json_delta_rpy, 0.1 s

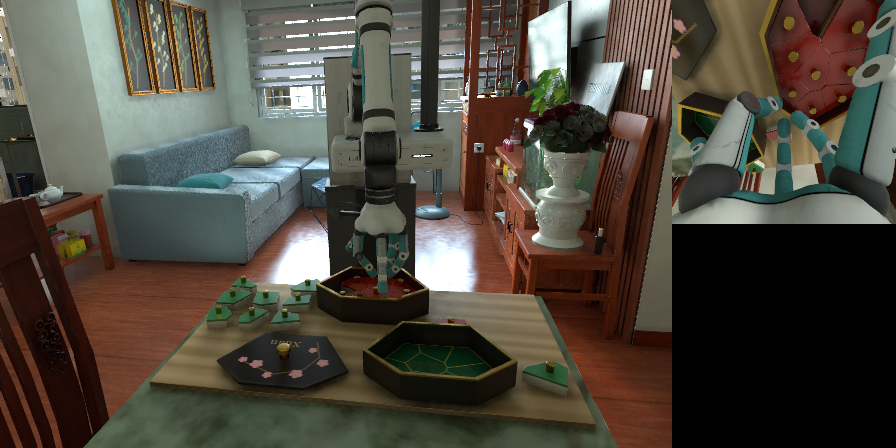R 500 -1 132, 0 -1 -100, -27 96 -1, 18, tips 0 -17 147, 112 -36 130, 10 14 147, -10 14 147, -112 -36 130. Base. Camera 1360 -49 514, -95 -4 -31, -3 100 -5

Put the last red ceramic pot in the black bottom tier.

{"arm": {"position": {"x": 11.5, "y": 26.3, "z": 0.2}, "rotation": {"roll": 0.0, "pitch": 0.1, "yaw": 9.1}, "little": {"little_x": -0.5, "little_y": -0.7, "little_z": -0.9}}}
